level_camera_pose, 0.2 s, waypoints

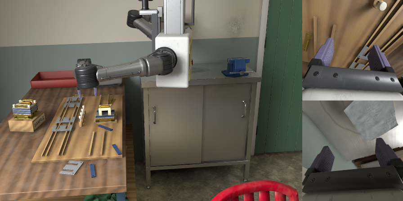R 176 420 2412, 0 100 0, -16 0 -99, 94. L -379 598 1750, 0 100 0, -96 0 -29, 78. Base. Camera 703, -1 35 94, 100 2 0
R544605853500600500484500401094 L405650687500600500404500471078 B500500500

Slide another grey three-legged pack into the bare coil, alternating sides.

L402649696500600500400500510078
